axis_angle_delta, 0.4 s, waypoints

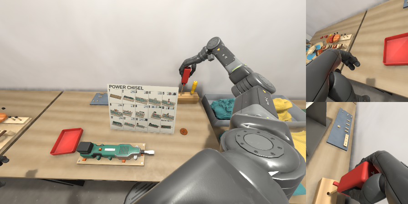R 476 -560 247, 3 4 -100, 75 66 5, 29, tips 11 25 124, 21 68 127, 5 70 127, -12 54 120, -28 61 108. L 398 368 202, 10 2 -99, -98 -15 -10, 66, tips 15 -6 124, 24 -87 126, 6 -87 125, -10 -40 66, -22 -40 59. Base. Head -31 46. Camera 60 -43 630, 59 -36 -72, -52 -85 0

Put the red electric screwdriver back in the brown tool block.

right position: -0.3 -0.1 -0.8; gripper: 1.4; thumb: 0.6 4.1 -1.7; index: -0.2 -2.5 -0.9; middle: 0.0 -1.7 -0.6; ring: 0.0 0.0 0.0
left position: -0.1 0.0 0.0; gripper: 6.6; thumb: 0.0 0.0 0.0; index: 0.0 0.0 0.0; middle: 0.0 -0.1 0.0; ring: 0.0 0.0 -0.1; little: 0.0 0.0 0.0
base: 0.0 0.0 0.0
head: 0.9 0.1
